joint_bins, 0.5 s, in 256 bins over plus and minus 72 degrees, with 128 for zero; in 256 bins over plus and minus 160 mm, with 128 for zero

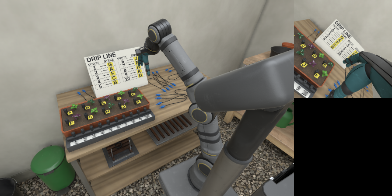R joints -21 14 8 35 -19 97 20, 442 148 1203, 0 0 -100, 100 0 0, 81, tips 13 -10 103, 18 89 104, 3 89 105. Torso joints 394. Base. Camera -146 395 1544, 71 -32 -63, -41 -91 0

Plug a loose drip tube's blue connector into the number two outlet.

139 113 125 162 140 108 123 245 128 134 129 128 123 129 128 125 128 128 128 128 128
